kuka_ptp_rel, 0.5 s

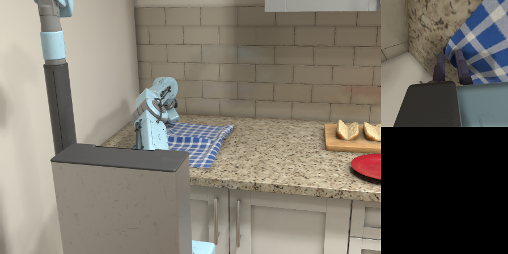R joints -28 71 -50 32 40 60 33, 851 250 947, 58 18 -79, -56 -62 -55, 19. Torso joints 460. Base. Camera -974 -385 1541, 91 27 -32, 27 -96 -3

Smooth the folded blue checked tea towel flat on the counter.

PTP_REL {A1 -1.23, A2 -3.57, A3 0.37, A4 4.30, A5 -0.67, A6 0.41, A7 -2.20}
GRIP(22.0)
